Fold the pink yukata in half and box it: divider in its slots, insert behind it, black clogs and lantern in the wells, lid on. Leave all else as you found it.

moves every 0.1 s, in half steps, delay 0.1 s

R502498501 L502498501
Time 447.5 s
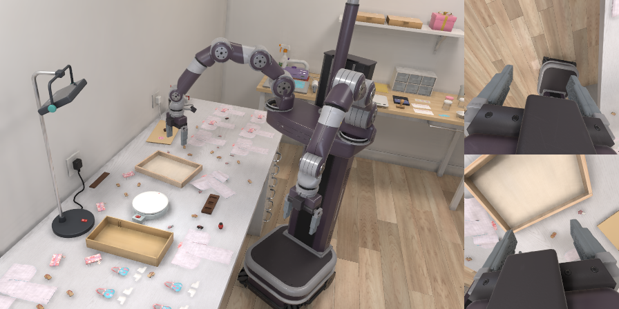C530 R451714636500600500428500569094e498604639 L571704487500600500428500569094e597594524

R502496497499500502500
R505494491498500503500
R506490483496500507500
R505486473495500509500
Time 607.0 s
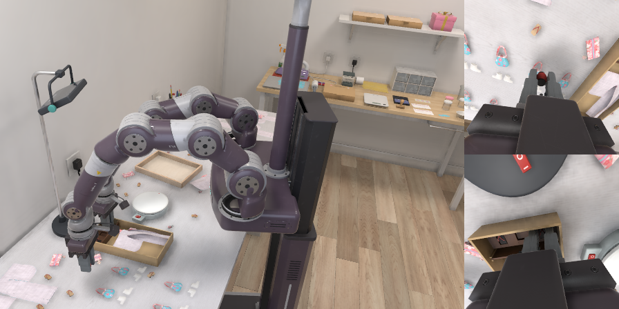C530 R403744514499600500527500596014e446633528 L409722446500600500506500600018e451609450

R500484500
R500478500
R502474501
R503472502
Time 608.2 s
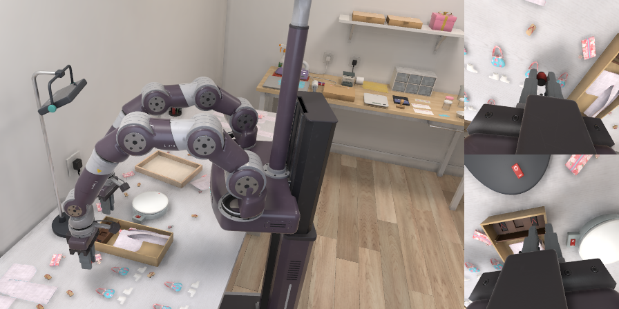C530 R403728520500600500527500596018e448618532 L408722450500600500508500600018e451609453

R500496561 L492504547
R502498569502496501500 L490504555500506500500
R501498575502496501500 L489504564500506500500
R501498578500496500505 L489504568502506501500
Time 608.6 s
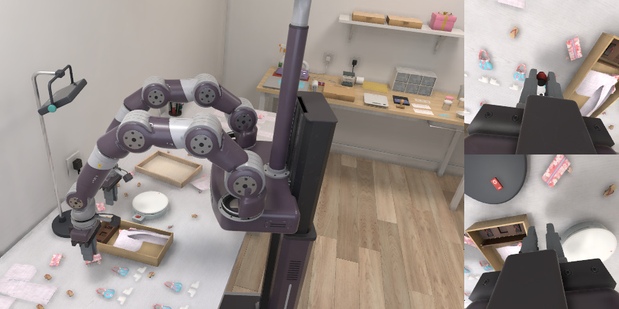C530 R403727533499600500525501597018e447616540 L407723459500600500512500599018e450611459

R502498581501494498500 L489504571502508501500
R502498581501494498500 L489506571502508501500
R500498580502494501500 L488508570502506501500
R501498575502494501505 L488510565500506500500
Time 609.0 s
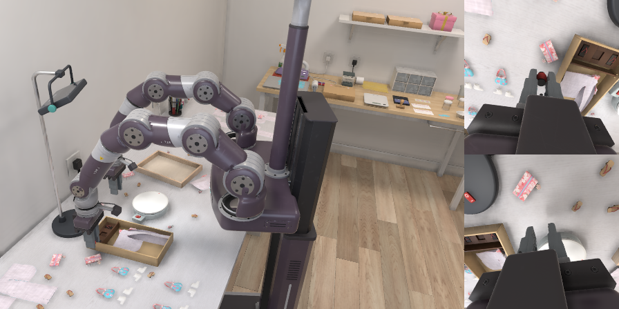C530 R403727548500600499521501598023e447615551 L404724472500600500516500599018e449614468

R502498569 L492508559500506500500
R502498562500496500500 L496508552502506501500
R503498556 L498508546
R504498551502496501503 L499508544502504501500
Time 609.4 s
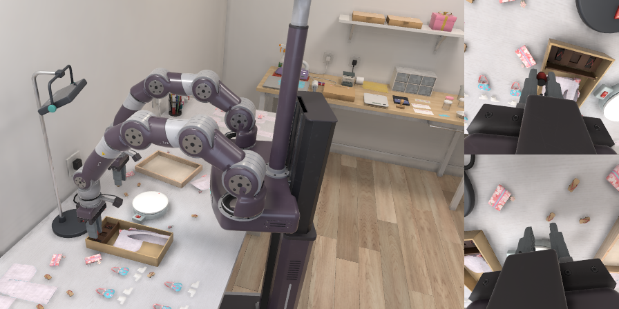C530 R403727566500600499517501598028e447616561 L402727488500600500521500598018e448619476

R505496550 L502508543500504500500
R505496550503496499500 L501508540500504500500
R504498547 L500510538502504501500
R504498543500498500500 L501510536
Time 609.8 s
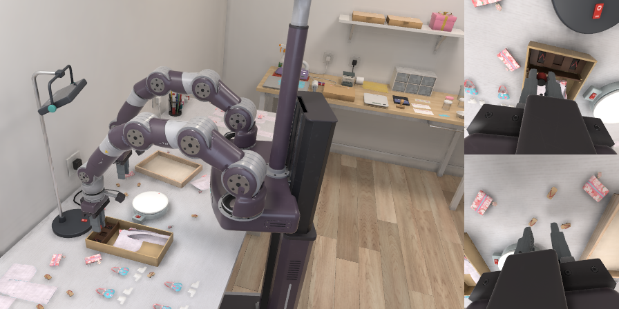C530 R403727577500600500515500599031e448617567 L401729497500600499524501597018e448623481

R505498538500498500500 L501510533502502501500
R505498534502498501505 L502510527
R505498526502498501500 L502510520502502501500
R503496518 L503512511500502500500
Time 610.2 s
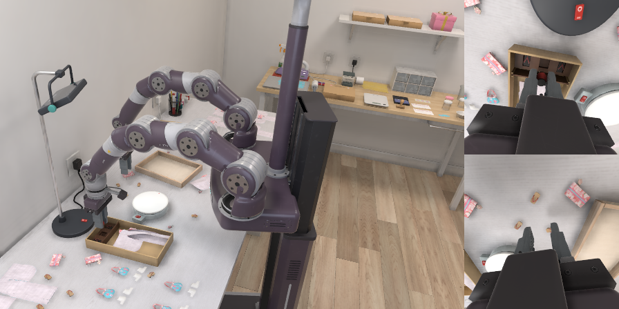C530 R404727586500600500513500599035e449618573 L401731504500600500525500597018e449627485

R502496513500500500497 L502512504
R502498508 L503516499
R503500507 L501518498
R503498507500498500500 L502518497
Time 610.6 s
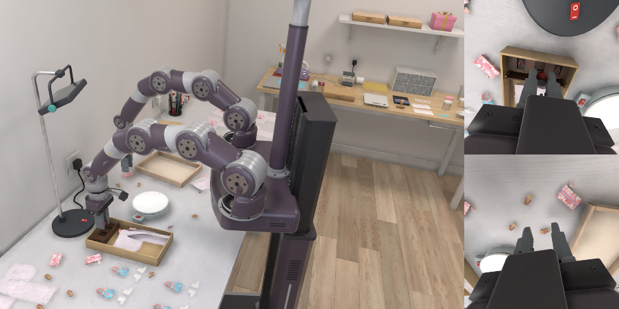C530 R404727590500600499513501599033e449618575 L401735506500600500526500596018e449631486

R504498505 L502518497
R504498505 L501516498
L501512498
R502496501 L501506498
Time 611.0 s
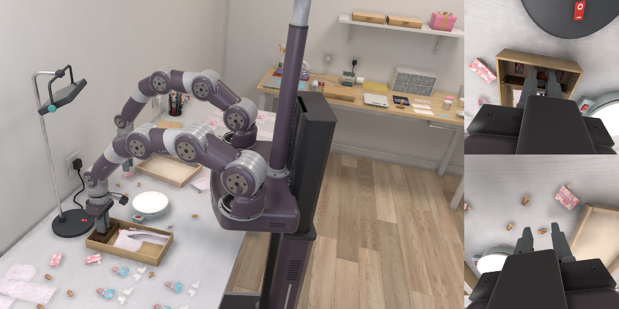C530 R404728591500600499512501599033e449619576 L401739506501600500526500596018e448634486

hold
hold
hold
L503500499
hold
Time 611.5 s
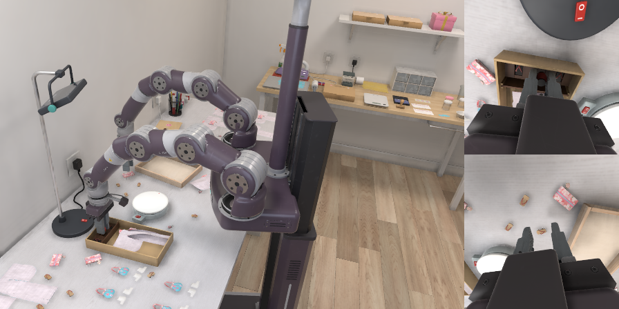C530 R404727591500600499512501599033e449619576 L401740506500600500526500596018e448635486

R502498497
R503498495
hold
hold
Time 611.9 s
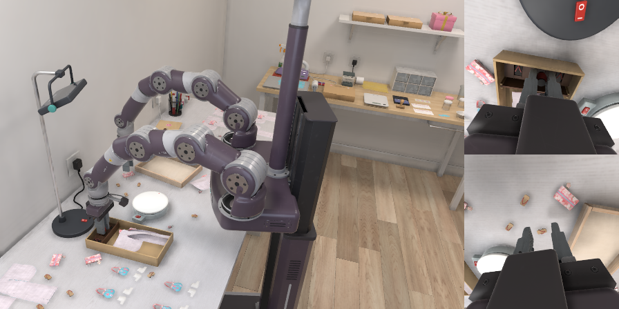C530 R404727591500600499512501599033e449618576 L401740506500600500526500596018e448636487

hold
L502498497
L501500494
L500502493
hold
L502502497
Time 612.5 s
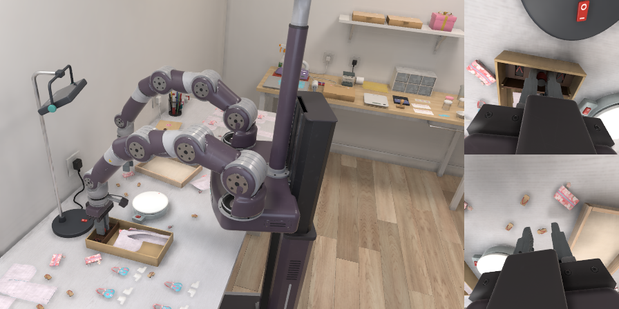C530 R404727591500600499512501599033e449618576 L401741505500600500526500596018e448636486

L502502497
L501504498
L501504498
L501504498
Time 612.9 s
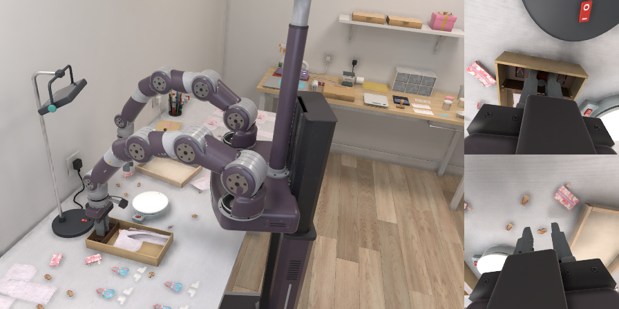C530 R404727591500600499512501599033e449618576 L401742505500600500526500596018e448637486

L501504498
L503504499
hold
hold
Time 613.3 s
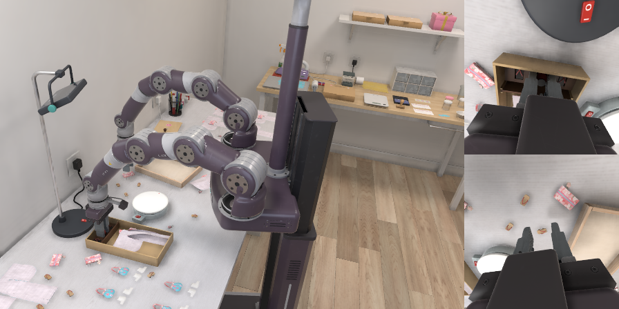C530 R404727591500600499512501599033e449618576 L401743505500600500526500596018e448638486

hold
L502498497
hold
L501498494
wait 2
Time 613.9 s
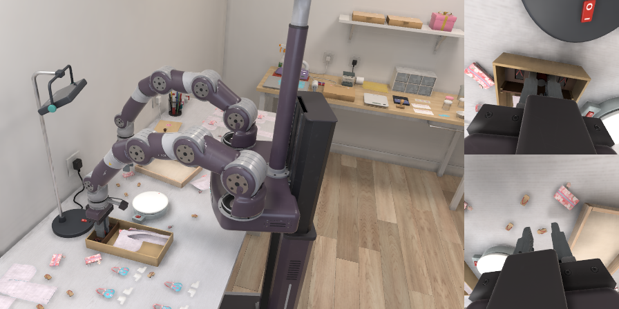C530 R404727591500600499512501599033e449618576 L401743505500600500526500596018e448638486

hold
L502498497500500500504
hold
hold
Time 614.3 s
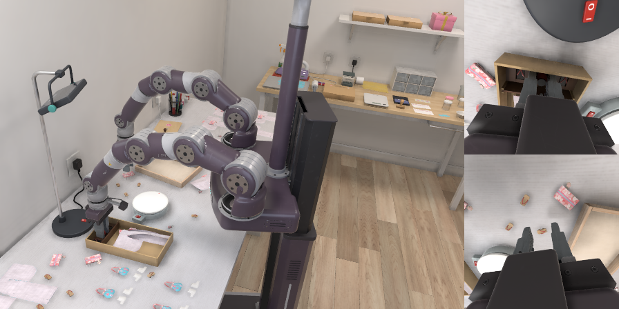C530 R404727591500600499512501599033e449618576 L401743504500600500526500596022e448638486

hold
L503498499500500500504
hold
hold
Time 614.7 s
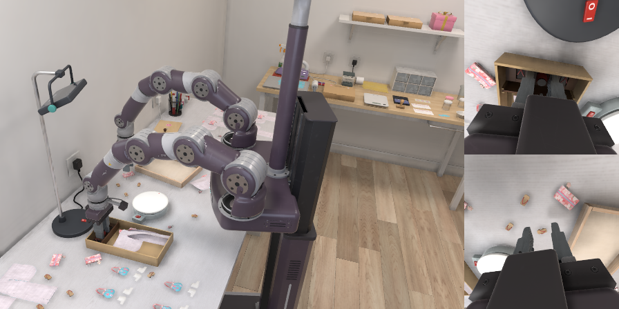C530 R404727591500600499512501599033e449618576 L401743504501600500526500596026e448638486

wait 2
L501492498
L501486498
L503480499
L503476499
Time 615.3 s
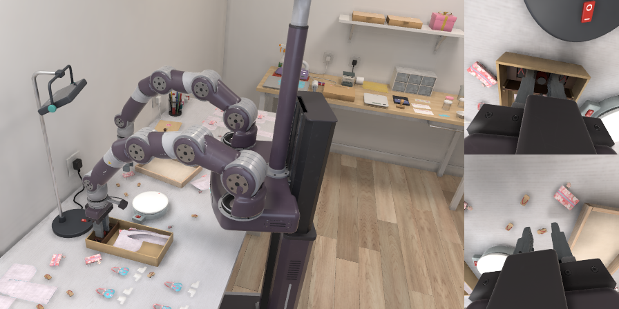C530 R404727591500600499512501599033e449618576 L401742505500600500526500596026e448637486

L503470499
L504468498
L501468498
L502470497502502501500
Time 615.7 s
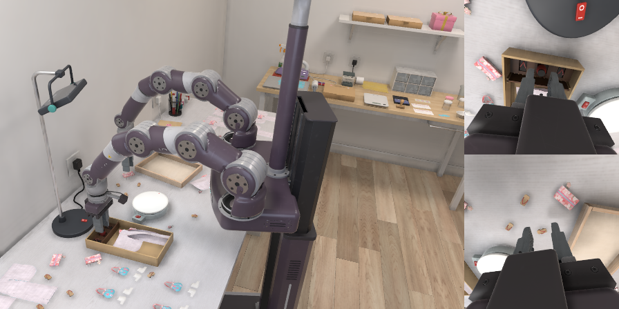C530 R404727591500600499512501599033e449618576 L401736505500600500526500596026e448631486

L502472492502506501500
L503472488502510501500
L503474480503516502500
L501476475507522504500
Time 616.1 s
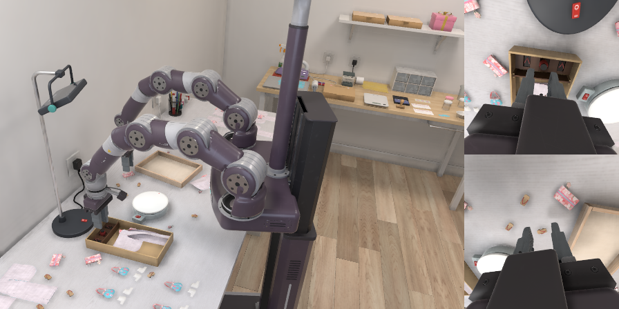C530 R404727591500600499512501599033e449618576 L401730503499600501532499595026e449625484

L502480473507528504500
L502484473507528504500
L504488474507528504500
L502492473506528506500
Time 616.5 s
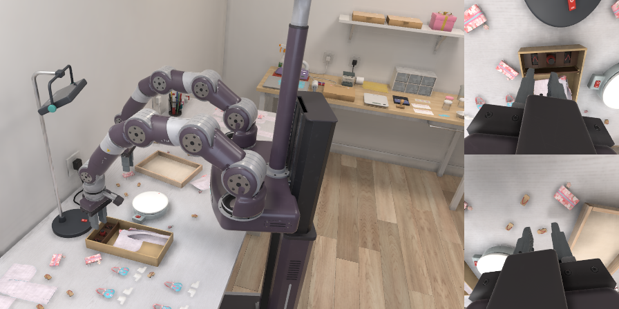C530 R404727591500600499512501599033e449618576 L401726498496600507550496586026e449619480

L505494473506528506500
L505494473507530504500
L505494473509532505500
L503494472509534505500
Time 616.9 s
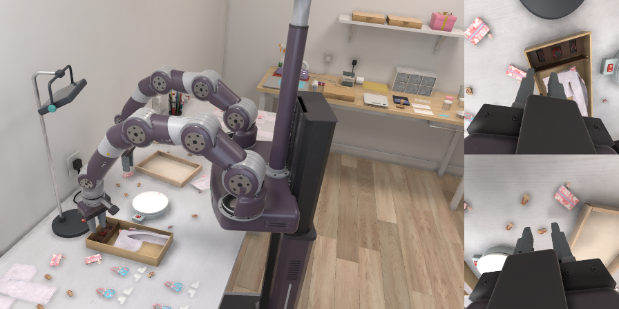C530 R404727591500600499512501599033e449618576 L401725492495599513568494573026e450616474

L504496470509534505500
L504496470509534505500
L506496471509534505500
L505496473509534505500
